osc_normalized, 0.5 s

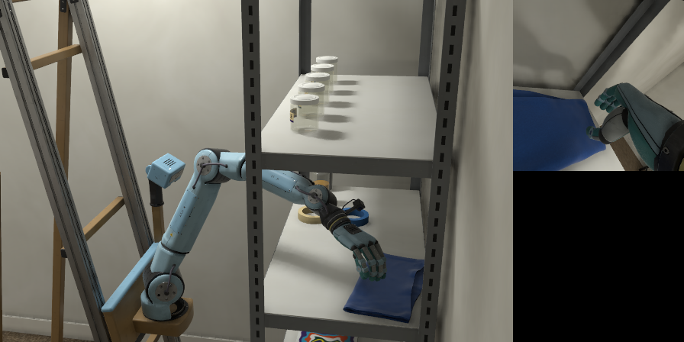R 932 -300 1029, 30 -31 -90, 64 -64 43, 44, tips 15 17 124, 21 76 126, 4 76 126, -12 76 121, -27 79 109. Camera 941 -1700 1815, -20 92 -34, 98 20 -2

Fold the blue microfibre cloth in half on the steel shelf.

[-0.641, 0.232, 0.066, 0.125, 0.162, 0.382, 0.08, 0.000, 0.000, 0.000, 0.000, 0.000, 0.000, 0.000, 0.000, 0.000, 0.000, 0.000, 0.000, 0.000, 0.000, 0.000]
